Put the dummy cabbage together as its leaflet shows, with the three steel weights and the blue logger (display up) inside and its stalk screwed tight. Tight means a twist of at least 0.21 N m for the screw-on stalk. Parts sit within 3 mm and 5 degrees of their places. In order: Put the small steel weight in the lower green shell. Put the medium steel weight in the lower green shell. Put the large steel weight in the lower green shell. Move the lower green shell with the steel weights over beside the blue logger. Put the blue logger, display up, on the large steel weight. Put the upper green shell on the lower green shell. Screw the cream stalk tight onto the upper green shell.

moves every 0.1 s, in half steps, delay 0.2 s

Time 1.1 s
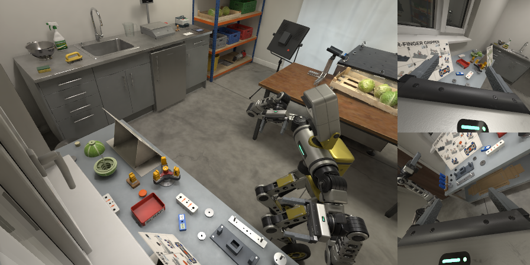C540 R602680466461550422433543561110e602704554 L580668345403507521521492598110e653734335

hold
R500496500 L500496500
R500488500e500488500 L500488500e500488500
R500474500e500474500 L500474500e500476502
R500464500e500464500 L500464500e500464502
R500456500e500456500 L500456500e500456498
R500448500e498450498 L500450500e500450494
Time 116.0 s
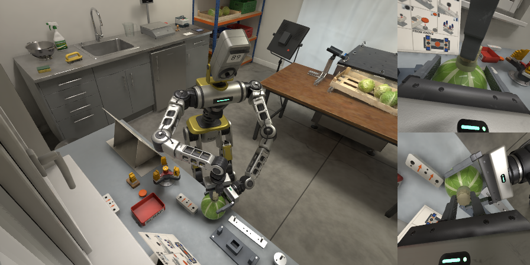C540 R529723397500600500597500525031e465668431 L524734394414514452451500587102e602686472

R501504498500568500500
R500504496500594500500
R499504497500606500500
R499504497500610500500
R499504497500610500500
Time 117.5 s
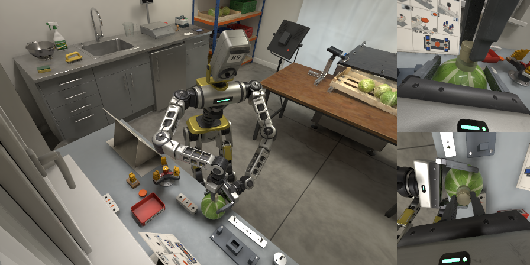C540 R529723397500600500425500433031e466671432 L524734394414514452451500587102e602687472

R500504500502608501500
R500504500501610498500
R500504500501610498500
R501504498503608499500
R501504498503608499500
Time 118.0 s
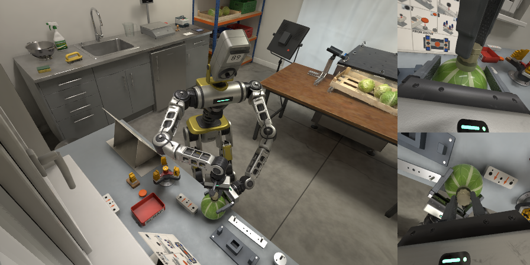C540 R529723397500600500402500521031e466673432 L524734394414514452451500587102e602687472

R501504498500608500500
R501504498500608500500
R501504498501610498500
R501504498500602500500
R501504498500562500500
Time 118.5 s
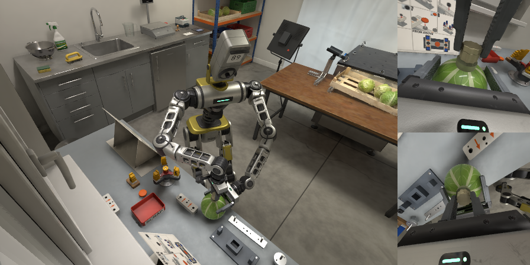C540 R529723397500600500478500598031e467676433 L524734394414514452451500587102e602687472

R501504498500522500500
hold
hold
R501504498500484500514
R501504498500462500511
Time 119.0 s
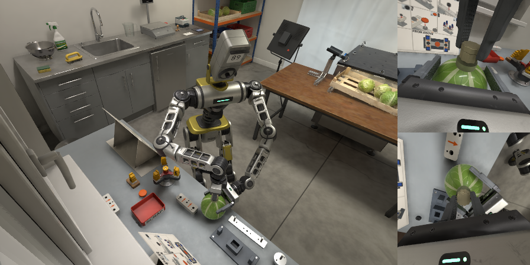C540 R529723397500600500517500598031e467677433 L524734394414514452451500587102e602687472

R501504498500430500500
R501500496500404500500
R501500496500394500500
R499502497500392500500
R499502497500390500500
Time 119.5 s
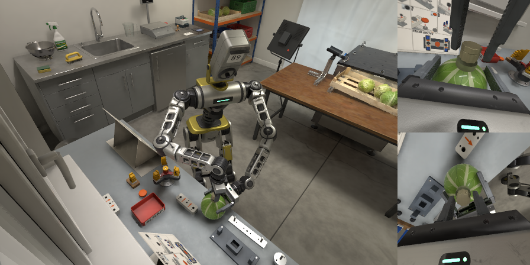C540 R529723397500600500459500591042e467675432 L524734394414514452451500587102e602687472

R501502498502390501500
R501504498502390501500
R499504497500390500500
R499502497500392500500
R501502498500392500500
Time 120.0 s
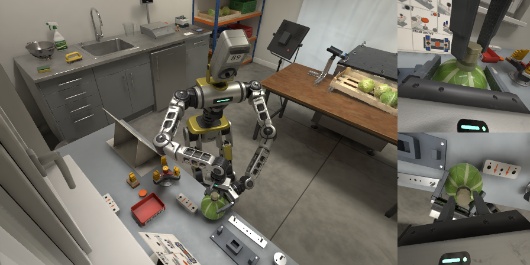C540 R529723398499600500402499520042e467673432 L524734394414514452451500587102e602687472

R501502498501390498500
R499502497501390498500
R499502497500390500500
R501502498500390500500
R501502496500392500500
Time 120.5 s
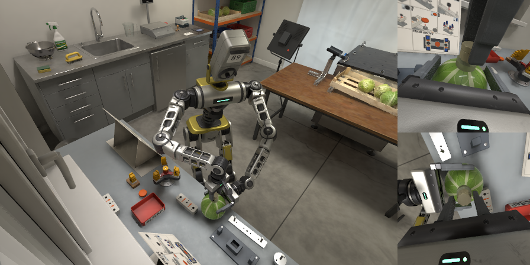C540 R529723398500600499441500419042e466671432 L524734394414514452451500587102e602687472

R501504496500392500500
R501504498502390501500
R499502497502390501500
R501502498500390500500
R501502498500390500500
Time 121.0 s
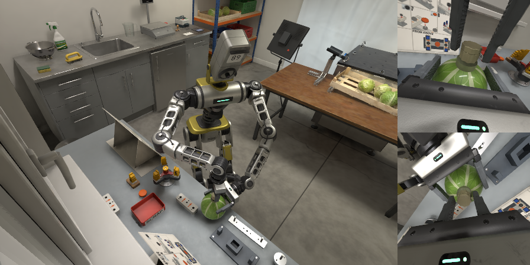C540 R529723397500600500531500405042e466670431 L524734394414514452451500587102e602687472

R501502498500390500500
R499502497500392500500
R499502497500392500500
R501502498502390501500
R501504498502390501500
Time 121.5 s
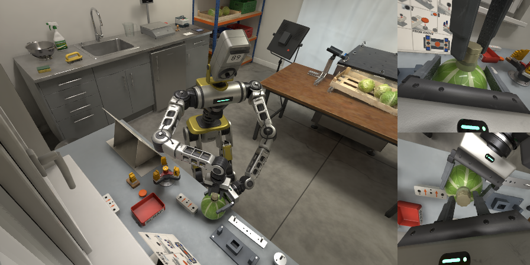C540 R529723398500600499599500489042e465668431 L524734394414514452451500587102e602687472

R501504498500398500500
R499502497500438500500
R499502497500478500500
hold
hold
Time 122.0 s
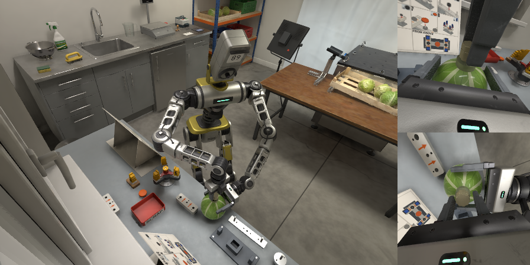C540 R529723398500600500577500564042e466667431 L524734394414514452451500587102e602687472

R501502498
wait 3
R501504496
hold
R499504497
hold
